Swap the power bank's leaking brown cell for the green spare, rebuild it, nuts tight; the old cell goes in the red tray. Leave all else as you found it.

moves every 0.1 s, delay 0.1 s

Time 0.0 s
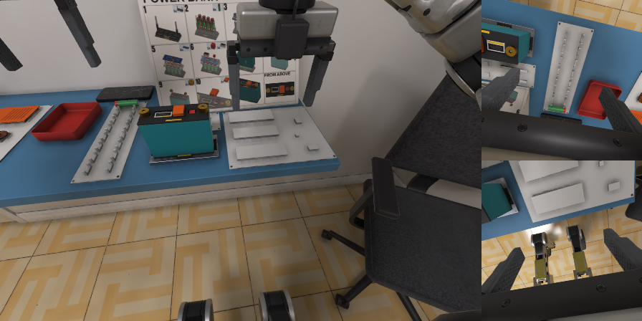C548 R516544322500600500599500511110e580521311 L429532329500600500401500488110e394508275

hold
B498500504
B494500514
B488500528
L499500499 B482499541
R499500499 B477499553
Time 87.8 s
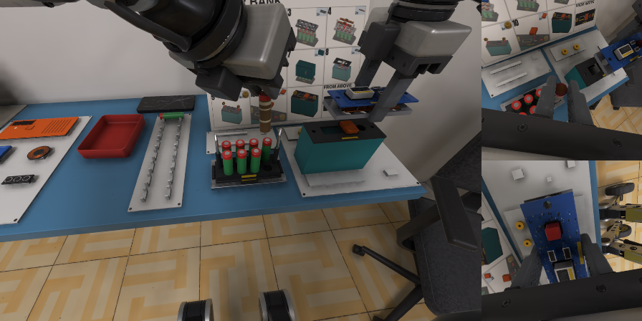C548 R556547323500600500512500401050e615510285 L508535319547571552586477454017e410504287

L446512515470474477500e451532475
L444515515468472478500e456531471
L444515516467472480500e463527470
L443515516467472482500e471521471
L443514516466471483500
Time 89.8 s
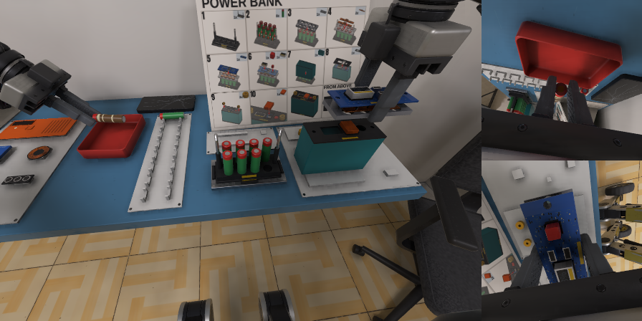C548 R556547323500600500512500401050e615510285 L418568343562578503495500600017e387529270

L500500500
L500505500
L501514500
L501522500500501500500
L500524500
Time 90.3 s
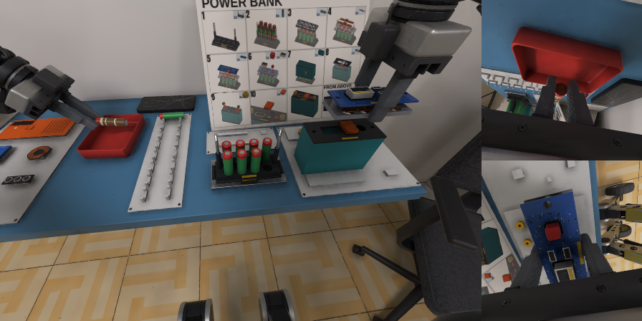C548 R556547323500600500512500401050e615510285 L418573343563578503496500600017e386532270

L500521500
L500515500
L500509500
hold
L500501500
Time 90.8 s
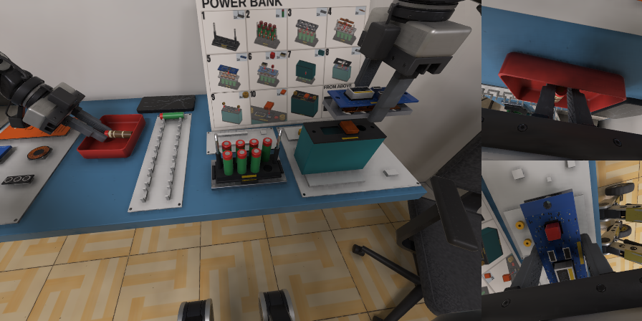C548 R556547323500600500512500401050e615510285 L418580343563578502496500600017e387534270

hold
hold
L500500500500500500514
L500500500500500500509
hold
hold
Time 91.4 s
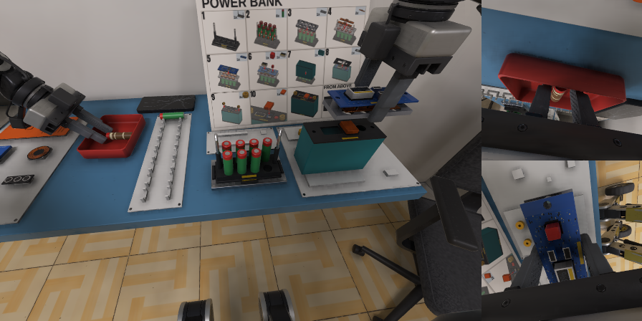C548 R556547323500600500512500401050e615510285 L418580343562578502496500600026e387534270

L500494500
L500485500
L500474500
L502465501e500484502
L509466506500499499500e504484505
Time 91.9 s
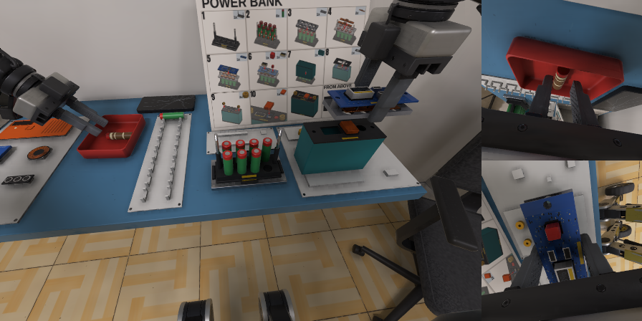C548 R556547323500600500512500401050e615510285 L418570343562578503496500600026e387531270

L519476513500498498500
L531488520500497497500
L541495527500495497500
L545501530500495497500
L542507529501496497500
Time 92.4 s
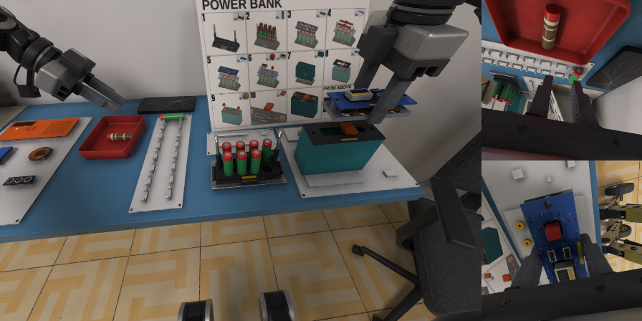C548 R556548323500600500512500401050e615511285 L433564353565575506490500600026e392529277

L533510523501497497500
L522510515
L512506508
L505503503
hold
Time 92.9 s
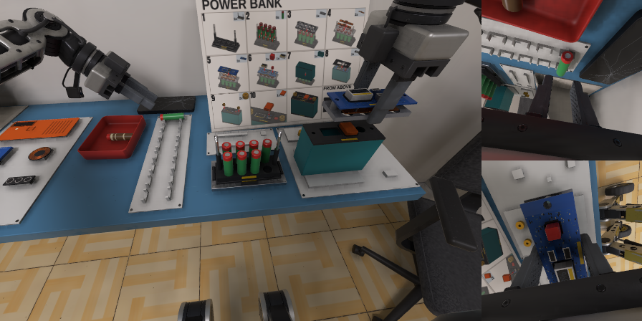C548 R556548323500600500512500401050e615511285 L446568362567573509487500599026e402531286

hold
hold
L499510500
L500519501500501500500
L500523502
L500520501
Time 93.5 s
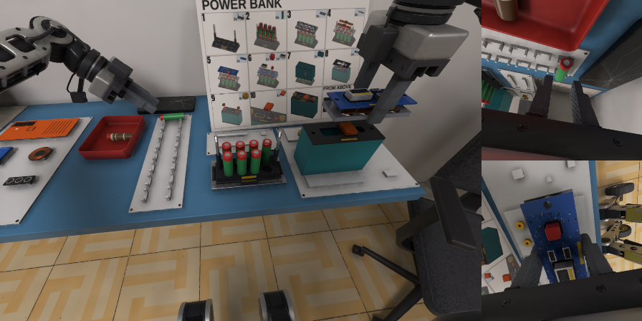C548 R556548323500600500512500401050e615511285 L446573363568573508488500599026e402534286

L499518500
L500515500
L500509500
hold
hold
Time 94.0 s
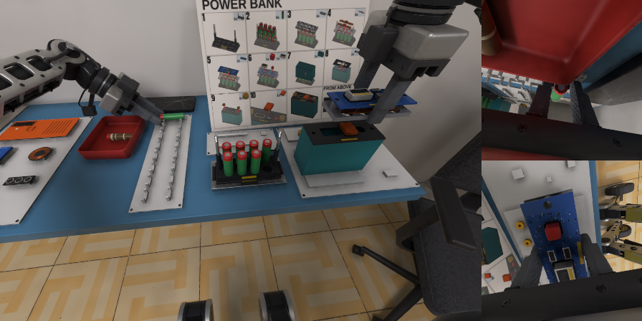C548 R556548323500600500512500401050e615511285 L446581363568573508488500599026e403537286

hold
L500500500500500500474
hold
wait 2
L500499500
L500493500
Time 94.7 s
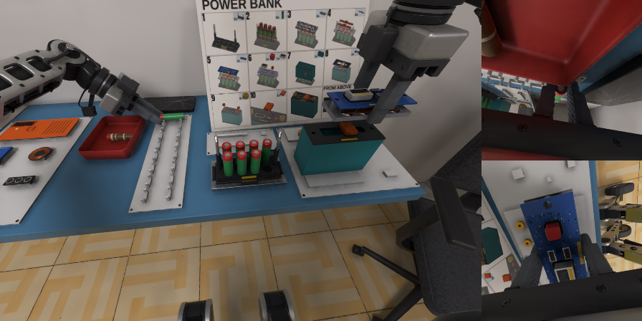C548 R556548323500600500512500401050e615511285 L446581363567573508488500599017e403537286

L500486500
L500476500
L501468499501501500500
L506462496506505501500
L512460492513510502500
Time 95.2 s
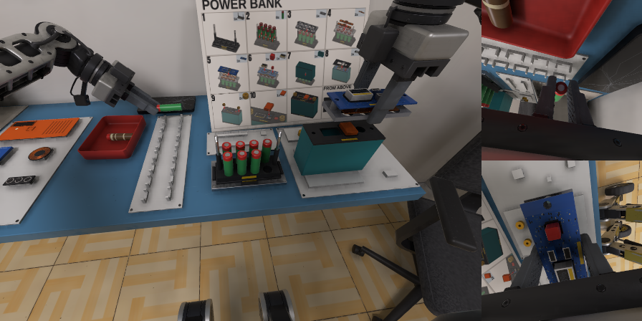C548 R556548323500600500512500401050e615511285 L446569363567573509489498599017e401531286

L523463485524518505500
L532468479534525508500
L538472475539529511500
L540472474541531513500e487488485
L541473473541533515500
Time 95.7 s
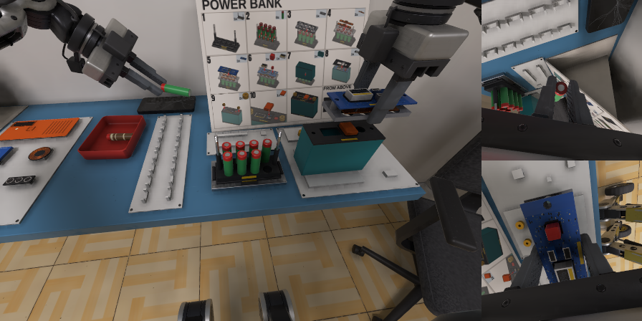C548 R556548323500600500512500401050e615511285 L462552353562575523532449580017e393524278

L540473473539533518500
L541474472538531520500
L543476471537530521500
L546481470533528521500
L547487468529526521500
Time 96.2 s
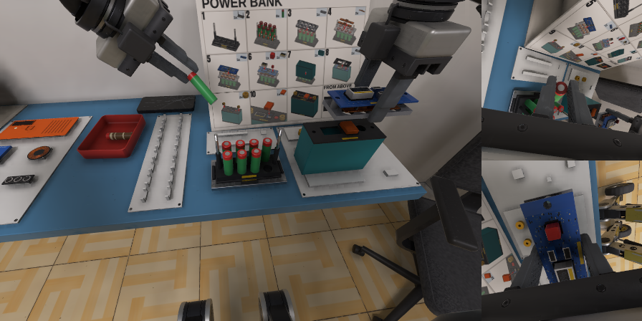C548 R556547323500600500512500401050e615510285 L484537338554573543580440500017e396515279

L548493467526523520500
L548496467523520518500e532472515
L546498468521518518500
L543501470519517517500
L533510477514513513500
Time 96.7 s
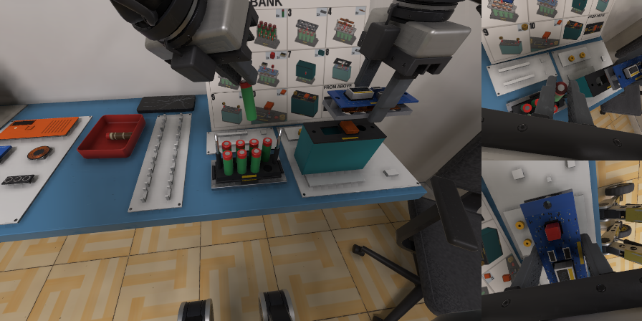C548 R556547323500600500512500401050e615510285 L510534321547569555584484448017e414501287

L521519485509508509500
L509522493
L503519498501501501500
L500511500
hold
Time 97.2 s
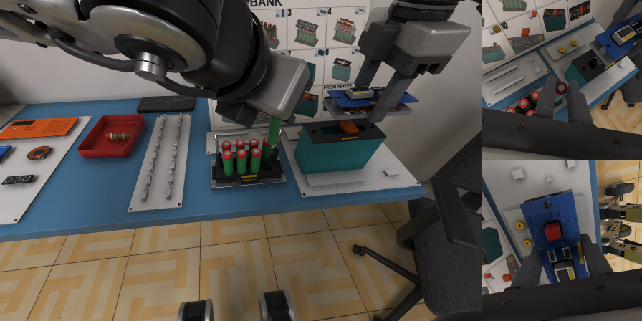C548 R556547323500600500512500401050e615510285 L518542316545568558579500439017e421501291

hold
hold
L500509500
L500520500
L500528500e503512506
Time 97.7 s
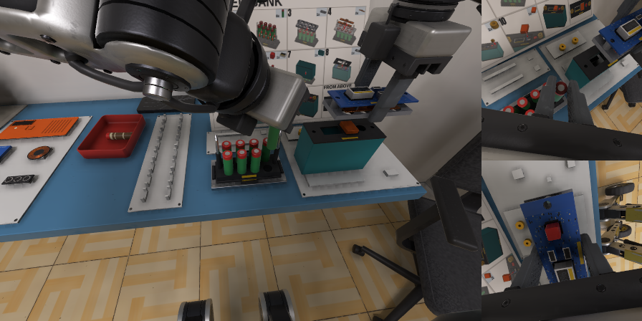C548 R556547323500600500512500401050e615510285 L518547316545568558579500439017e421504292

L500530500e504512506
L500526499
L500520499
L500514500
L499511500
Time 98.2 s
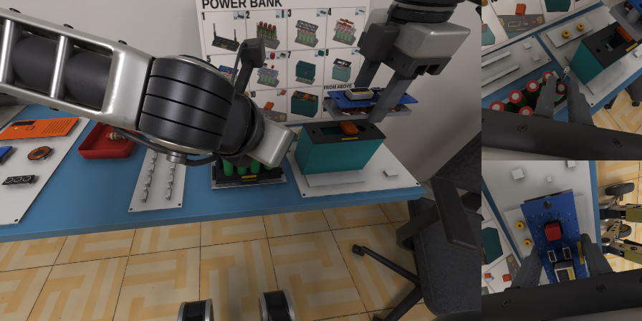C548 R556547323500600500512500401050e615510285 L518560316545568558579500439017e423510295

L499510500
L500509500
L500506500
hold
hold
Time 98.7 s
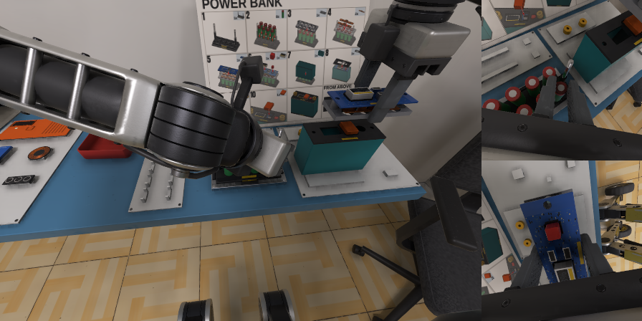C548 R556547323500600500512500401050e615510285 L518563316545567558579500439017e423513296

L500501500499500501515
L500498500499500501508
L500489500
R498499499 L499478499
R490499498 L496471496e495479491
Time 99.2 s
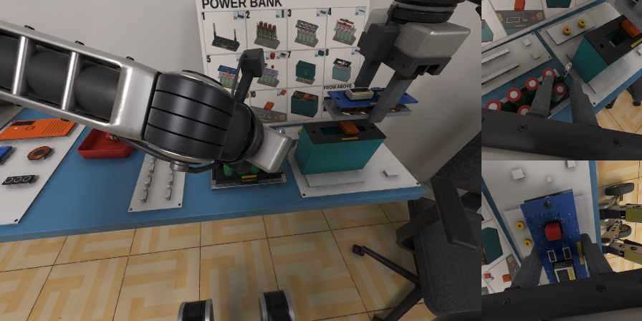C548 R556547323500600500512500401050e615510285 L518560315545568558579500439025e423511295

R479500498 L491467492
R465500496 L477466489
R453501494 L462469490
R445501493 L449480500
R443501493e459485525 L442491510e442513460
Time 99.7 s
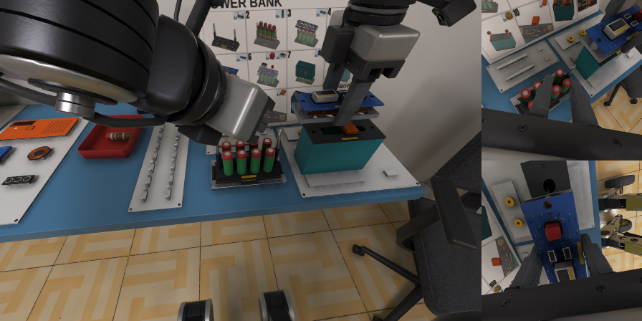C548 R536548320500600500512500401050e602506295 L502543312545568558579500439025e406503283

R442501494e456484522 L439497516e444520454
R444501493 L439498517e451523451
R452504494 L439499518
R462508496 L439499518
R477512498 L439498517
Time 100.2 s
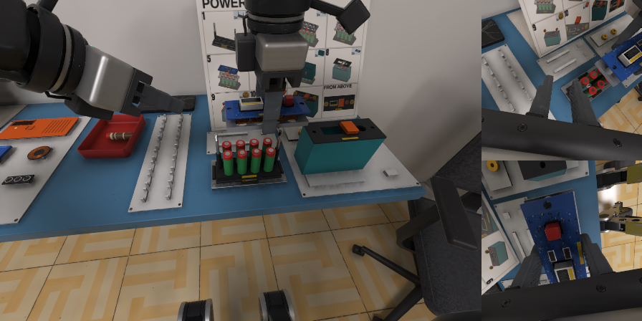C548 R509550317500600500512500401050e580500305 L470542321545568558579500439025e381515257

R490514499 L439498517
R498510499 L442498517
L448499515
L461500511
L475500507
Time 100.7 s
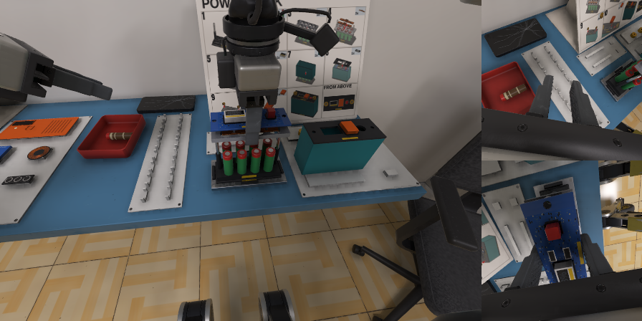C548 R507554317500600500512500401050e578502306 L441541328545568558579500439025e375523241

L488499504
hold
L500500500
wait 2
R500501500
R500503500
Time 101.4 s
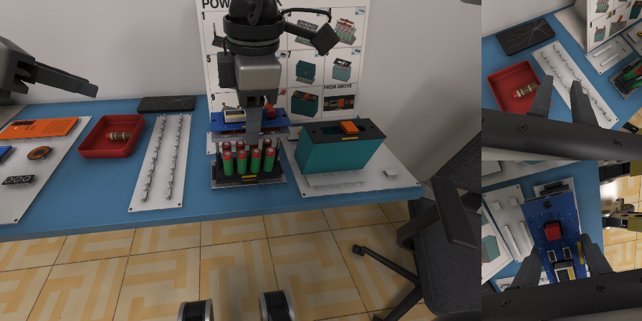C548 R507554317500600500512500401050e578502306 L438541329545568558579500439025e375524240

R500505500
R500506500
R500506500
R500506500
R500505500
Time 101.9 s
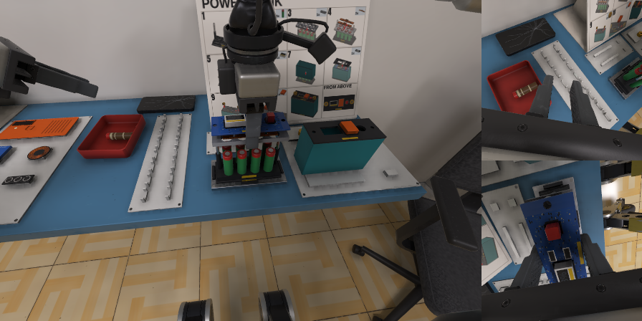C548 R507557317500600500512500401050e578503307 L438541329545568558579500439025e375524240

R500505500
R500505500
R500506500
R500506500
R500505500
